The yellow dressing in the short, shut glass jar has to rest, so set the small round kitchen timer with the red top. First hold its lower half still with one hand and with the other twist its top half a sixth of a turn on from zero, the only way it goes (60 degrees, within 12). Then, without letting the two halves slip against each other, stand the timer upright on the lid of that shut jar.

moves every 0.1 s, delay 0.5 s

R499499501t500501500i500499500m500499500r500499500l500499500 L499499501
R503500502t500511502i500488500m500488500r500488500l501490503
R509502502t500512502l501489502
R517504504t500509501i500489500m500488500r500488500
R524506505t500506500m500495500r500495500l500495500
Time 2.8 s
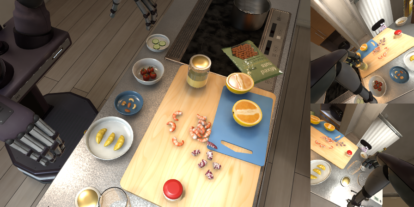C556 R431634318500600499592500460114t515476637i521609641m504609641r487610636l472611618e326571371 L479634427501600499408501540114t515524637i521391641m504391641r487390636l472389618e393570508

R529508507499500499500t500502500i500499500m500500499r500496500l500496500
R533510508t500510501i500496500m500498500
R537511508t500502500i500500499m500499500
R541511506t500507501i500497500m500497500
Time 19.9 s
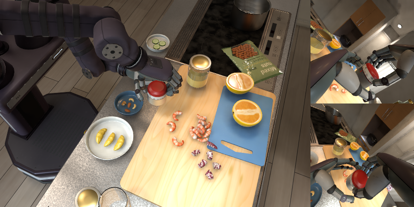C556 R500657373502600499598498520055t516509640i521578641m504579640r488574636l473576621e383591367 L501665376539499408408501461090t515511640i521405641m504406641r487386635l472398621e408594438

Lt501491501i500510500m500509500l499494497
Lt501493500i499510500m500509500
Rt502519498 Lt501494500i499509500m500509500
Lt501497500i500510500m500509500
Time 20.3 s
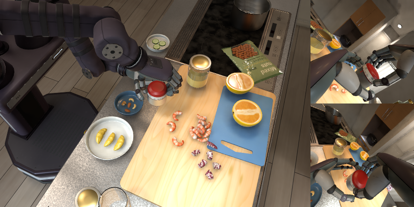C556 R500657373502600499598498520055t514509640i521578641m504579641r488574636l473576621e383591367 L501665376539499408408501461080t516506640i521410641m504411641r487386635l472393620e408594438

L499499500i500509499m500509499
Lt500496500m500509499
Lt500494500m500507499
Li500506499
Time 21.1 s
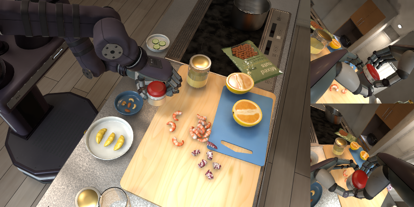C556 R500657373502600499598498520055t515508640i521578641m504578640r488574636l473576621e383591367 L501665376539499408408501461057t517498640i521426641m504426642r487386635l471388617e408594438

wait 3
R500499502500501499500
R500499502500504499500
R500498502500507499500
R500498502500510500500
R500498502500512500500
R500498502500513499500
R500498502500514499500
R500498502500515499500
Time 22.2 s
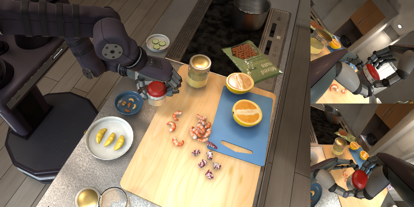C556 R500657373502600499598498519055t515508640i521578640m504578640r488574636l473576621e383590368 L501665376539499408408501461057t517498640i522426641m504426642r487386635l471388617e408594438

R500499502500514500500t503519498i500488498
R500499502500513500500
hold
R500499501500504499500
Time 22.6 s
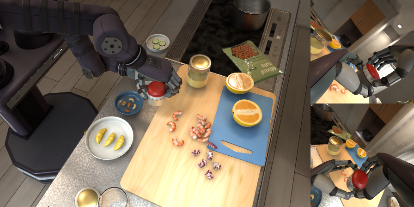C556 R500657373502600499600499506055t514508640i521578640m504578640r488574636l473576621e382588372 L501665376539499408408501461057t517498640i522426641m504426642r487386635l471388617e408594438

hold
hold
hold
R500498502500503500500
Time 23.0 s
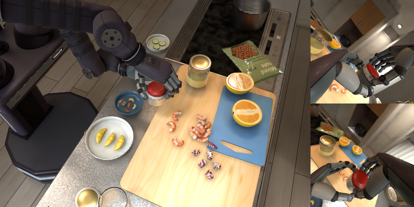C556 R500657373501600499600498491055t514508640i521578641m504578640r488574636l473576621e382586376 L501665376539499408408501461057t517498640i522426641m504426642r487386635l471388617e408594438

R500498502500507500500
R500498502500511500500
R500499502500515499500
R500499502500517499500
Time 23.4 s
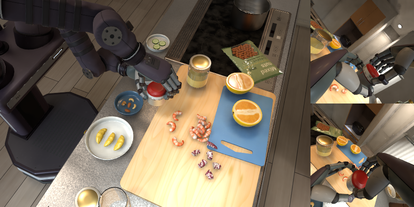C556 R500657373502600499599498486055t515508640i521578641m504578640r488574636l473576621e382585378 L501665376539499408408501461057t518498640i522426641m504426642r487386635l471388617e408594438

R500499502500518499500
R500499502500518500500
R500499502500518500500
R500499502500518500500
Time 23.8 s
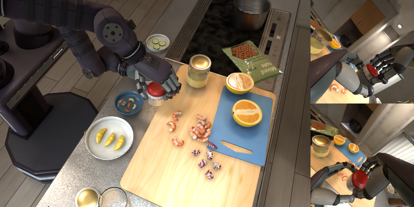C556 R500657373501600499598499478055t515508640i521578641m504578640r488574636l473576621e382585380 L501665376539499408408501461057t518498640i522426641m504426642r487386635l471388617e408594438

R500499502499517500500
R500499502500517500500
R500498502500517500500t504519498
R500499502500517500500
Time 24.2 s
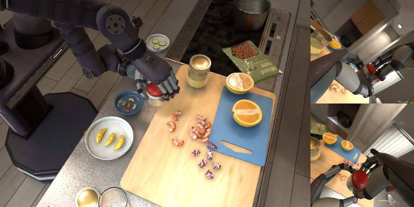C556 R500657374501600499591498458055t515508640i521578641m504578640r488574636l473576621e383584385 L501665376539499408408501461057t518498640i522426641m504426642r487386635l471388617e408594438

R500499502500516500500
R500499502500514500500
R499499502500512500500
hold
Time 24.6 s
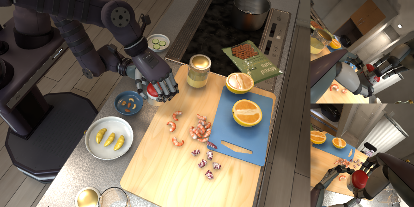C556 R500657374501600499580499441055t514508640i521578641m504578640r488574636l473576621e385585391 L501665376539499408408501461057t518498640i522426641m504426642r487386635l471388617e408594438

hold
hold
hold
Rt502510500i499494499m500498500
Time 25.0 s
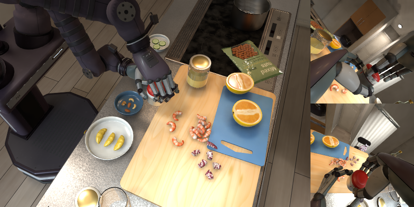C556 R500657374500600499570499428055t515508640i521578641m504578640r488574636l473576621e388586395 L501665377539499408408501461057t518498640i522426641m504426642r487386635l471388617e408594439

Rt499500500i500500501m500499500
Rt500498500i500502500m500502500r500502500l500502500
R499500501500501500500t501496500i500504500m500504500r500505500l500505500
R499500501t501489500i500510499m500511500r500514500l500514500
Rt500487500i500510500m500512500r500514500
Rt500491500m500507500r500511500l500509500
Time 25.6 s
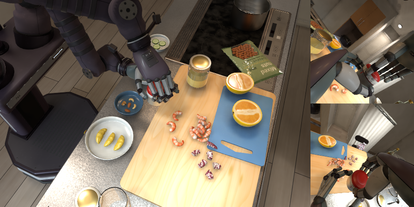C556 R500657374500600498565499424056t515508640i521578641m504579641r488574636l473576621e389587397 L501665377539499408408501461057t518498640i522426641m504427642r487386635l471388617e408594439

Rt500497500i500502500m500501500l500505500
hold
hold
R499494501
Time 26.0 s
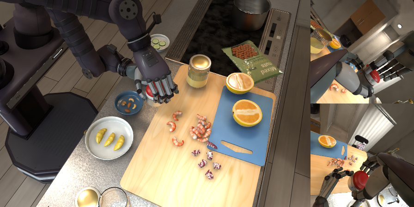C556 R500657374500600498565499424073t515499640i521586641m504587641r487584636l473587621e389587397 L501665376539499408408501461057t517500640i521427641m504427642r487386635l471388617e408594438

R499488501
R499481501
R499477500
R497475498
R495473495
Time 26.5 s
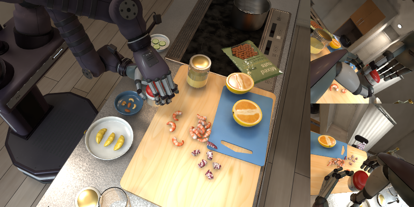C556 R500657374500600498564499424082t515493640i521590641m504591641r487591636l473594621e389587397 L501665376539499408408501461057t517500640i521427641m504427642r487386635l471388617e408594438

R490472491500499500500
R485472488500498500500
R480474484500496500500
R476477481500494500500
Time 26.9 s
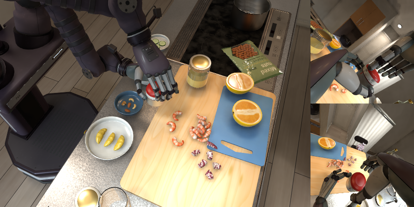C556 R500651374500600498564499424082t515493640i521590641m504591641r487591636l473594621e389587397 L501665376539499408408501461057t517500640i521427641m504427642r487386635l471388617e408594438

R472481477500492500500
R468484474500491500500
R465488472500491500500
R463490471500491500500
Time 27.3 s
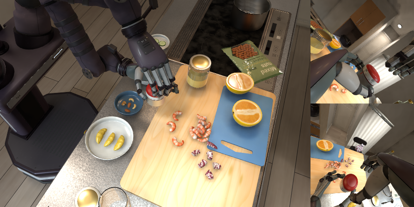C556 R497642371500600498566499424082t515493640i521590641m504591641r487591636l473594621e386584395 L501665376539499408408501461057t517500640i521427641m504427642r487386635l471388617e408594438

R463492471500491500500
R464493471500491500500
R465495471500491500500
R466496472500491501500
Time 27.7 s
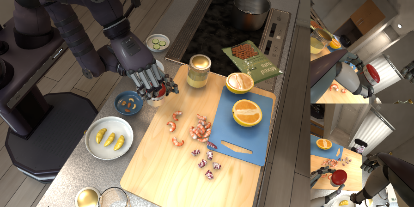C556 R488636363501600498572499431082t515493640i521590641m504591641r487591636l473594621e376578389 L501665376539499408408501461057t517500640i521427641m504427642r487386635l471388617e408594438

R467497473500492501500
R468498474500492500500
R469499476500492500500
R471499477500492500500
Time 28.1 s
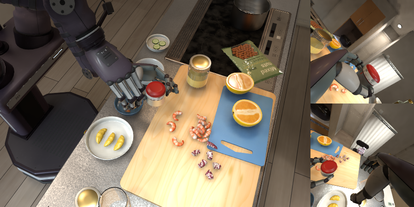C556 R476633352501600498579498439082t515493640i521590641m504591641r487591636l473594621e363574382 L501665376539499408408501461057t517500640i521427641m504427642r487386635l471388617e408594438

R474499480500493500500
R476499481500494500500
R478499484500495500500
R481499486500495501500
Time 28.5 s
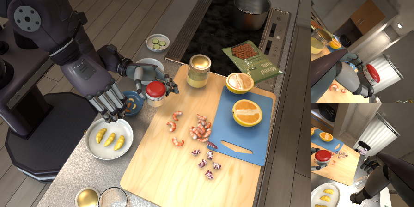C556 R465633342501600499585499447082t515493640i521590641m504591641r487591636l473594621e353572376 L501665376539499408408501461057t517500640i521427641m504427642r487386635l471388617e408594438

R484500488500496501500
R488500491500497500500
R492499495500498500500
hold
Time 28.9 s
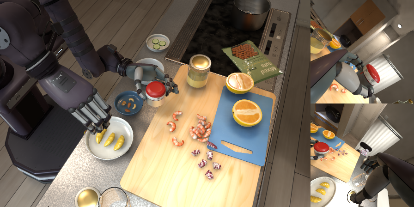C556 R457633335501600499589499455082t515493640i521590641m504591641r487591636l473594621e345571373 L501665376539499408408501461057t517500640i521427641m504427642r487386635l471388617e408594438

hold
hold
hold
R499499501
